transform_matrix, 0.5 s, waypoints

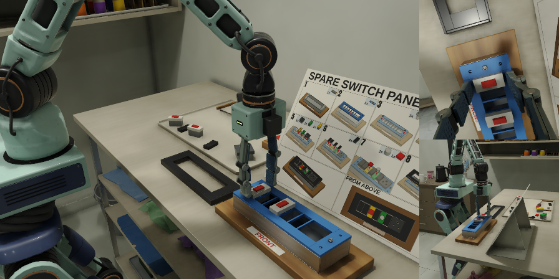R 395 -324 93, 0 0 -100, 100 -1 0, 59. Base. Camera -73 -866 545, 49 76 -44, 82 -56 -6
matrix: 0.006 1.000 0.001 0.395 1.000 -0.006 0.001 -0.324 0.001 0.001 -1.000 0.093; gripper: 0.059
base: 0.000 0.000 0.000

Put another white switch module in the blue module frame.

matrix: 0.112 0.994 0.006 0.412 0.994 -0.112 -0.002 -0.244 -0.001 0.006 -1.000 0.126; gripper: 0.064
